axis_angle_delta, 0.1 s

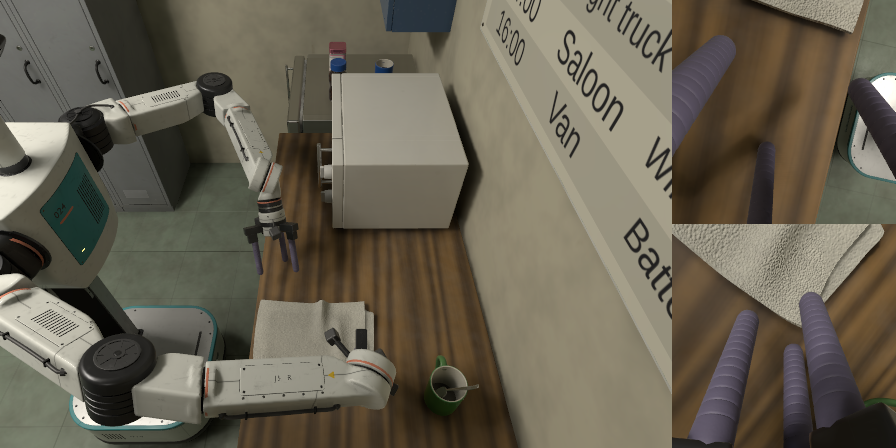R 781 -290 921, 0 48 -88, 1 88 48, 39. L 583 -11 911, 12 -55 -83, -91 -39 13, 96. Camera 725 -676 1842, 1 66 -75, 100 -1 0

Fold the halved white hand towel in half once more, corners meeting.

right position: -0.2 1.8 0.7; rotation: -0.16 0.42 -0.89 6.1
left position: -0.1 -1.9 0.0; rotation: 0.87 0.45 -0.22 2.3; gripper: 8.5
